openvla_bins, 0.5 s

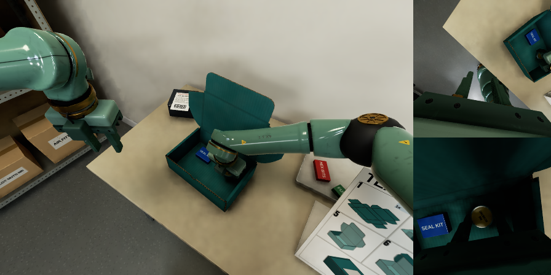R 77 118 670, 16 48 87, 77 48 -41, 47. L -227 19 436, -1 62 78, 100 3 -2, 40. Base. Head 0 50. Camera 609, 0 -64 -77

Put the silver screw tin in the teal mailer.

128 128 128 128 128 128 158 128 128 128 128 128 128 93 128 128 128 128 128
